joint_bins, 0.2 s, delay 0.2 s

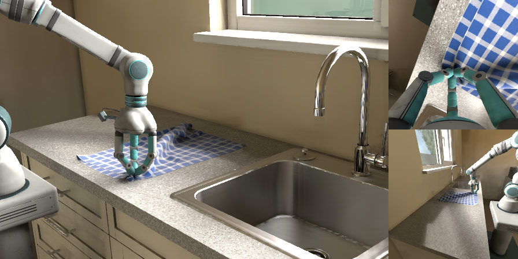R joints 24 -13 26 112 -3 61 -23, 332 -229 26, -12 0 -99, 99 1 -12, 3, tips 0 -10 178, 10 6 179, -12 3 176. Camera -367 -1386 538, 60 75 -29, 77 -63 -5

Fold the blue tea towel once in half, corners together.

128 126 127 130 128 130 128 27 128 128 128 128 128 128 128 128 128
